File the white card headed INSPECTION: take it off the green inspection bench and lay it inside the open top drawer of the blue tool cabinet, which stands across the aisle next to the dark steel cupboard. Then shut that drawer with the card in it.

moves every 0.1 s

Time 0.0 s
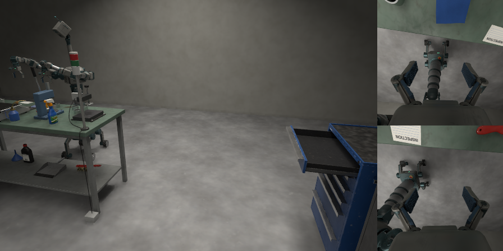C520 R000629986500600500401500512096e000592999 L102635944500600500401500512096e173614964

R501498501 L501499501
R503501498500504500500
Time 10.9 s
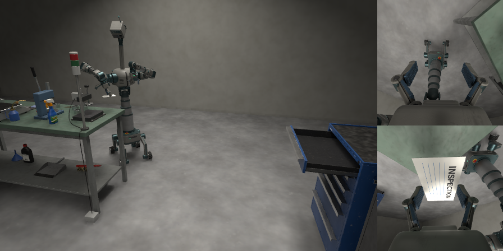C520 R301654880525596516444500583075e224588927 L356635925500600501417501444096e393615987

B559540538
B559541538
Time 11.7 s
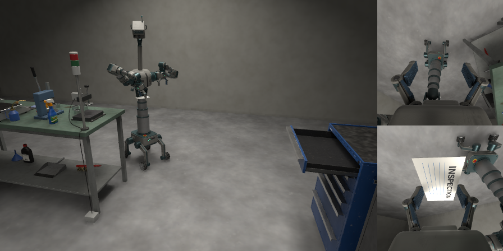C520 R391654867520596521427500569075e306588895 L436635923500600501432500427096e458614991

B544530529
B540527526
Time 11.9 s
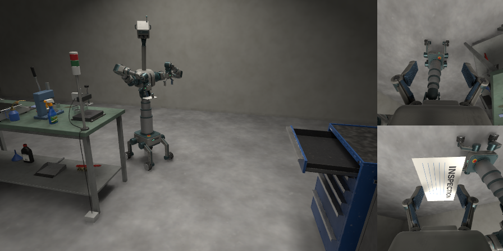C520 R408654866519596522425500566075e323588891 L451635925500600501435500424096e470614993

B534523522
B529519518
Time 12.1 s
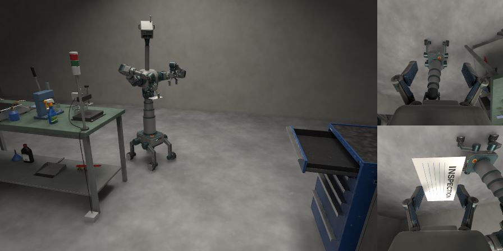C520 R422654867518596523422500563075e336588889 L462635926500600500437500422096e480614996

B523514514
B516510511
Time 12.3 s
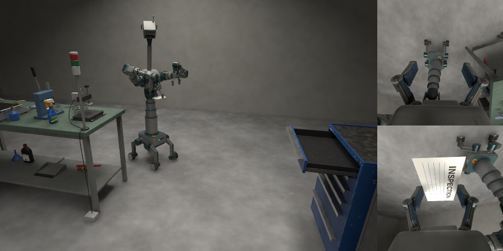C520 R430654867518596523421500562075e345588887 L469635928500600500439500421096e486614997

B510506507
hold
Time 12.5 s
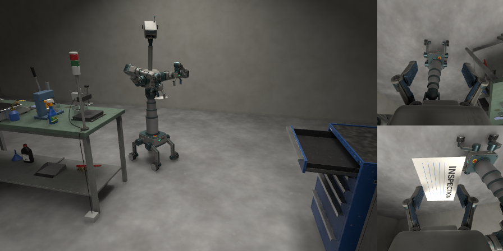C520 R433654867518596523421500561075e349588886 L472635928500600500439500421096e489614998

B503500500
B505499501
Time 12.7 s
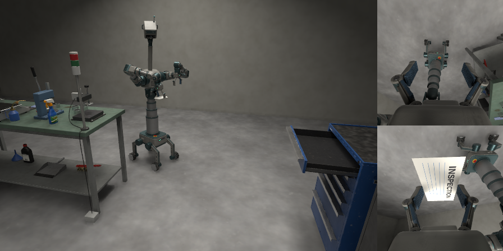C520 R433653867518596523421501561075e350588886 L471635928500600500439500421096e490614998

B509497502
B512496502
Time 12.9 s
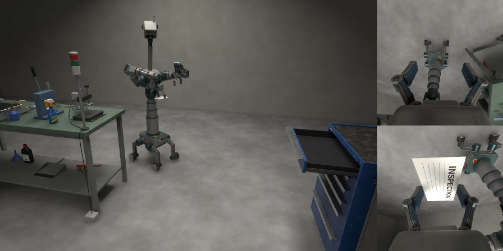C520 R435654865518596523421500561075e351588884 L473635926500600500440500420096e491614996

B516495503
B520494504
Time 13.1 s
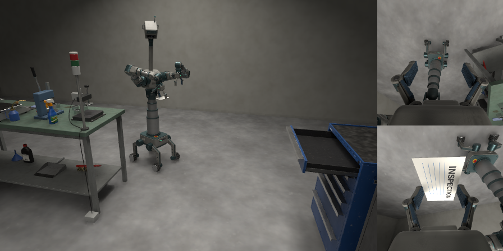C520 R438654862518596523420500560075e354588881 L476635923500600501440500420096e493614994

B524492504
B527491505
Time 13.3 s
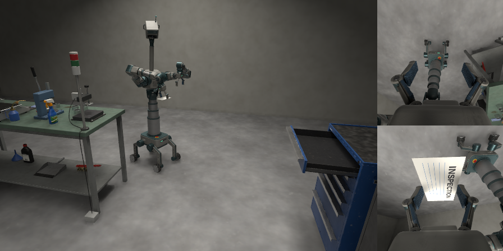C520 R442653858518596523420500560075e358588877 L480635919500600500440500420096e496614991

B530490506
B534490507
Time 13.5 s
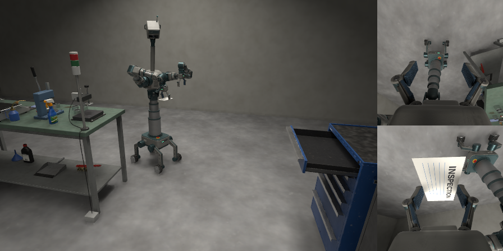C520 R447654852518596524419500559075e363588871 L485635914500600500441500419096e500614986

B538489507
B541488508
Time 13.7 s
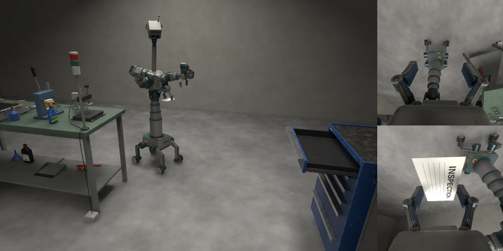C520 R454654846517596524419500558075e369588864 L491635908500600500442500418096e506614981

B543486509
B546485509
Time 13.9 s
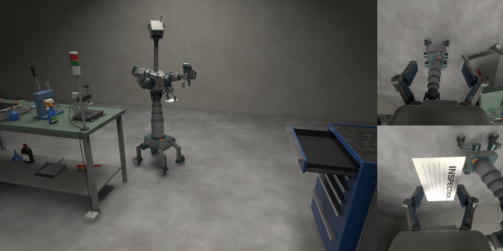C520 R461654841517596524418500557075e377588856 L496635903500600500443500418096e511614974

B549485509
B552484510
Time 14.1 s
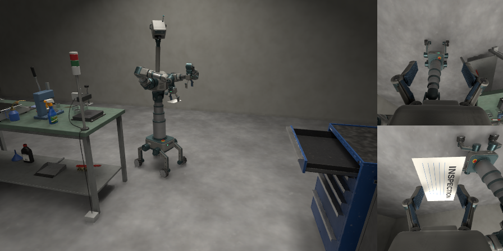C520 R471654831517596524417500556075e385588847 L506635894500600500444500417096e518614967

B554483511
B557483511
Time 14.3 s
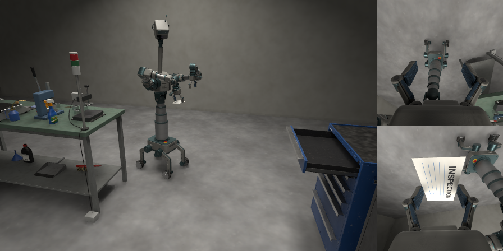C520 R482654822516596525416500554075e395588837 L515635885500600501446500416096e526614959

B559482511
B561481512
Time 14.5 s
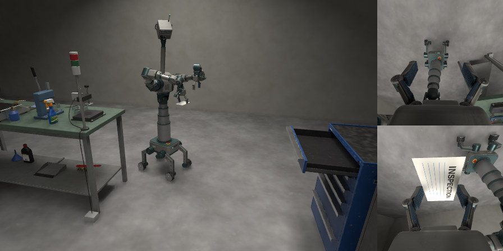C520 R493654813516596525415500553075e406588826 L526635877500600500447500415096e535614951

B563481513
B565481513
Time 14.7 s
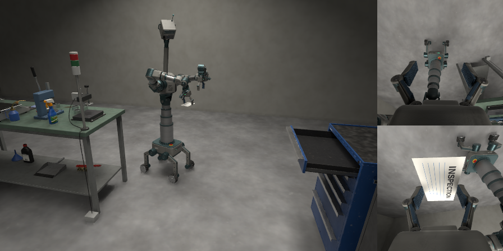C520 R505654803515596525414500551075e418588815 L536635868500600500449500414096e544614942

B566480513
B568479513
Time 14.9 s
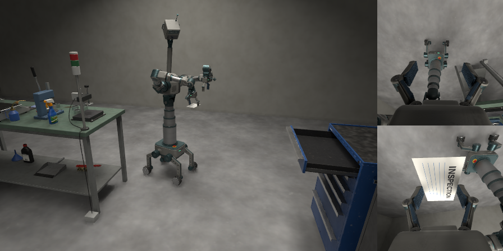C520 R518654793515596525413500550075e430588804 L548635858500600500451500413096e554614933

B570479513
B570479514
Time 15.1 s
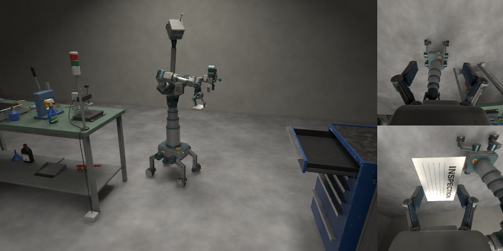C520 R532654783514596526412500548075e444588792 L561635849500600500453500412096e565614924

B570478514
B572478514
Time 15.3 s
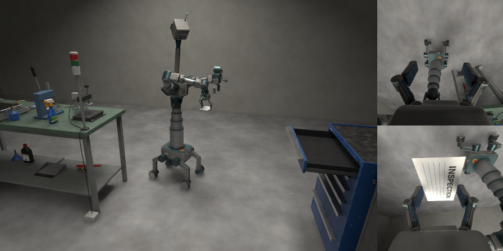C520 R546654773514596526411500546075e457588780 L573635840500600501454500411096e576614915

B574478514
B573478514
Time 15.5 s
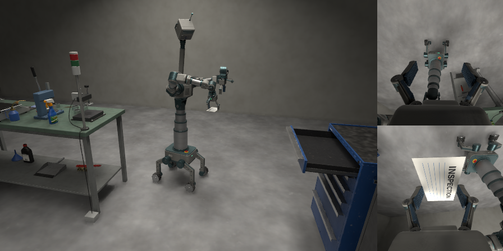C520 R561654763513596526410500544075e472588768 L587635830500600500456500410096e588614905

B573478515
B573478515
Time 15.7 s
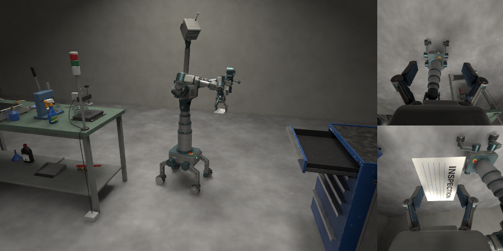C520 R576654753512596527409500542075e487588757 L600635821500600501458500409096e600614896

B573478514
B572478514
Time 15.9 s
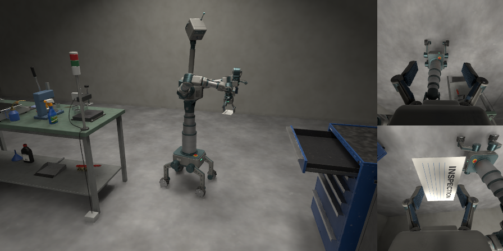C520 R591654744512596527408500540075e502588745 L614635812500600501460500408096e612614888

B572478514
B571478514
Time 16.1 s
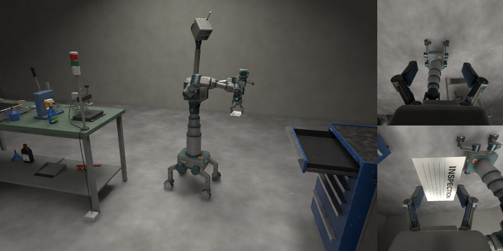C520 R606654735511596527407500538075e518588735 L628635804500600500462500407096e624614879

B570479514
B569479513
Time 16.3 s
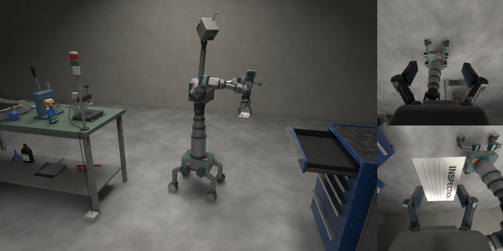C520 R622654727511596528407500536075e533588724 L641635796500600501464500407096e636614871

B567480513
B566480513
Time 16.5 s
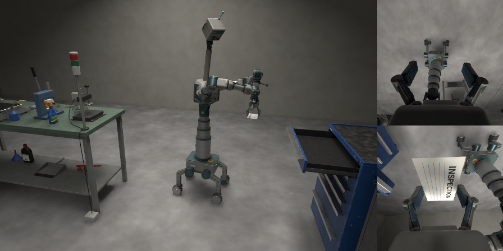C520 R636654719510596528406500534075e548588715 L654635789500600501466500406096e648614864

B564480512
B564480512
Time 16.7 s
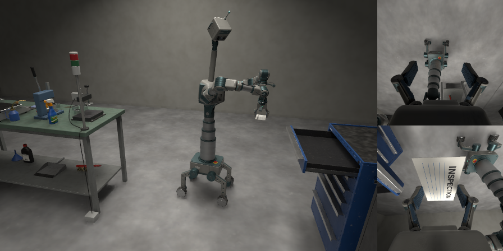C520 R650654712510596528405500532075e562588706 L667635782500600500468500405096e659614857

B561482512
B558483512
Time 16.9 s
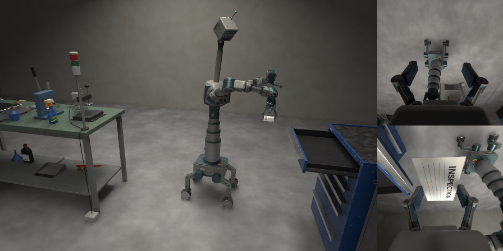C520 R663654706509596528405500531075e575588698 L679635776500600501470501405096e670614850

B556483511
B554483511
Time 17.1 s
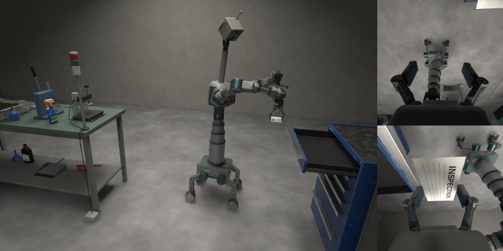C520 R676654700509596528404500529075e588588691 L690635771500600500471500404096e681614845

B551484510
B549485509
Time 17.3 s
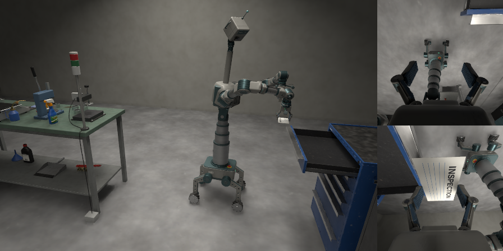C520 R687654695508596528404500528075e600588684 L701635766500600500473500404096e690614840

B546486509
B543487509
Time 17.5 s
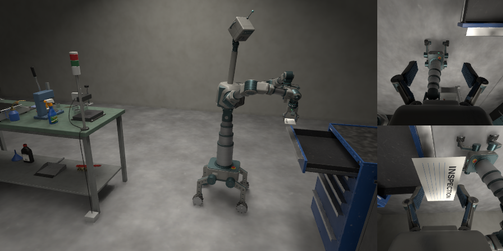C520 R697654691508596528404500526075e611588679 L710635762500600501474500403096e699614835

B539488508
B537488507
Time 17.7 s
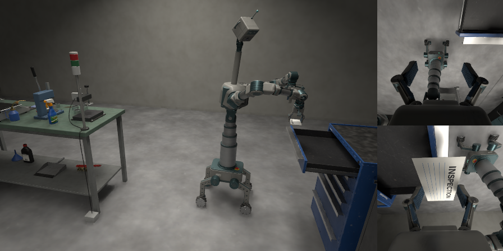C520 R704654688508596529403500525075e620588674 L716635759500600501475500403096e706614832

B533489506
B530491506
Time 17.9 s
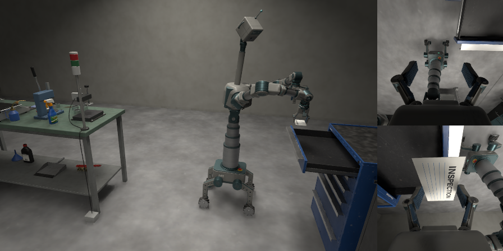C520 R713654684507596529403500524075e628588670 L725635755500600501476500403096e712614828

B527492505
B523493504
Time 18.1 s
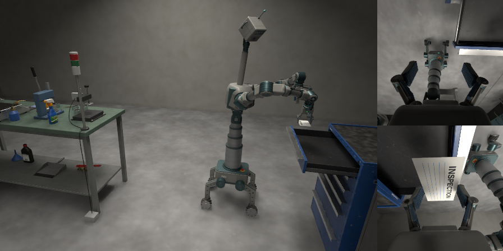C520 R719654682507596529403500524075e634588667 L730635753500600501477500403096e717614826

B520494504
B516495504
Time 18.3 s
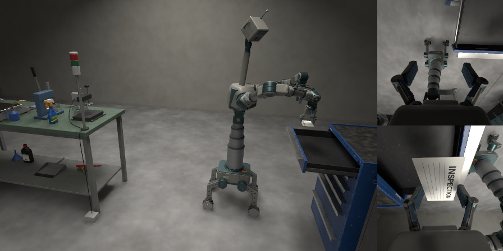C520 R724654681507596529403500523075e639588665 L734635752500600501477500403096e721614824

B512496503
B509497502
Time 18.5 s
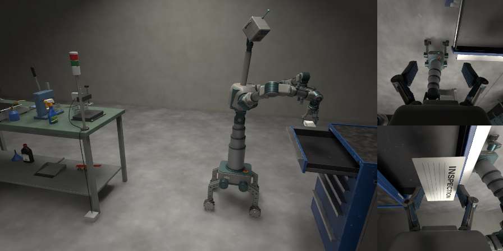C520 R726654680507596529403500523075e642588663 L736635751500600501478500403096e723614823

B505498501
hold
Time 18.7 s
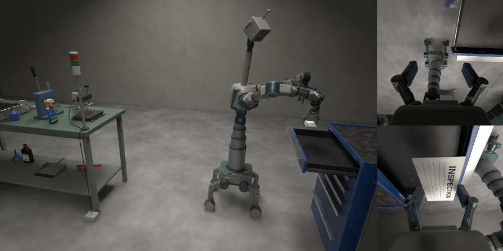C520 R727654679507596529403500523075e644588662 L737635751500600501478500402096e724614823

hold
R504511499
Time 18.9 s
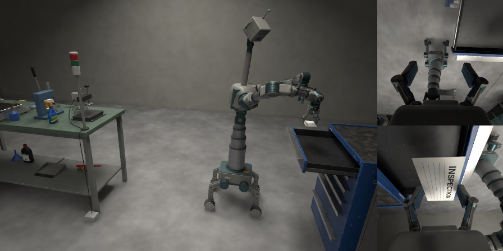C520 R727654679507596529403501523075e644588662 L737635751500600500478500402096e724614823

R511527495
R516538493
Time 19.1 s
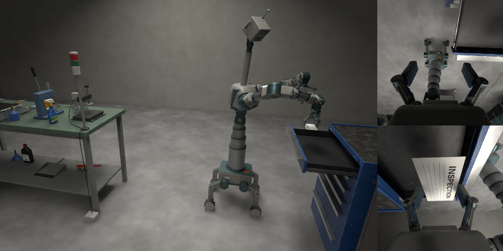C520 R730662678506596529403500522075e647590662 L737635751500600500478500402096e724614823

R518541492
R515544492
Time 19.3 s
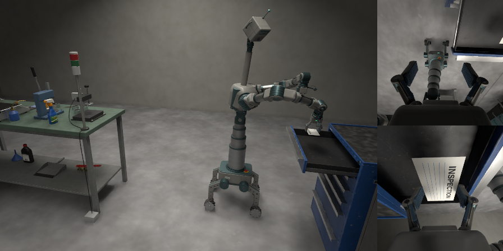C520 R734671676506595529403499522075e652594663 L737635751500600500478500402096e724614823

R510545493
R505544496
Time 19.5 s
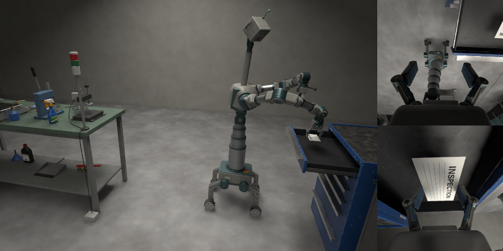C520 R736682674506595529403499522075e657599662 L737635751500600500478500402096e724614823

R501541500
R499534501
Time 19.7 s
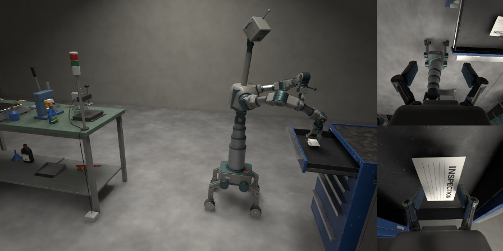C520 R737691674506596529403500522075e659604662 L737635751500600501478500402096e724614823

R499525501
R499517502
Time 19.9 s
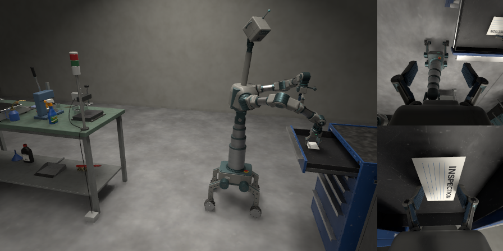C520 R737696674507596529403500523075e661607662 L737635751500600500478500402096e724614823

R499511502500500500514
R499505502500500500513
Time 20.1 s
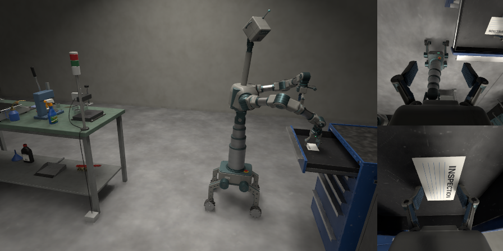C520 R737698674506595529403500522081e662608662 L737635751500600500478500402096e724614823

hold
hold
